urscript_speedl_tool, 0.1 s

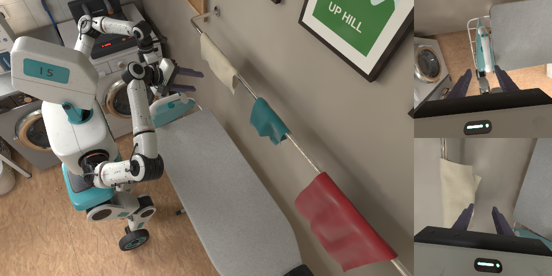R -43 752 758, 75 53 40, -47 85 -25, 56. L -257 950 970, 5 99 -9, 47 -10 -88, 69. Camera 2069, 0 83 55, 100 0 0

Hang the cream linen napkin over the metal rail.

speedl(in_tool([-0.004, 0.107, -0.074, -0.21, -0.03, 0.00]), a=5) # right
rq_move(135) # right
speedl(in_tool([0.000, 0.000, 0.000, 0.00, 0.00, 0.00]), a=5) # left
rq_move(117) # left
